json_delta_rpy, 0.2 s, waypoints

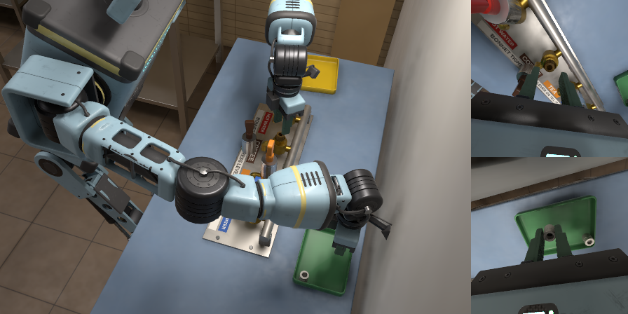R 671 -245 68, 0 0 -100, -6 -100 0, 19. L 473 25 140, -1 0 -100, 62 -79 0, 36. Base. Camera 573 -822 1033, -16 61 -77, 97 26 0

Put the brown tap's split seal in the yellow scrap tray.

{"right": {"position": {"x": 0.0, "y": 0.1, "z": -0.1}, "grip": 0.09}, "left": {"position": {"x": 0.4, "y": -0.7, "z": -21.7}, "rotation": {"roll": 0.0, "pitch": 0.1, "yaw": 0.0}}}
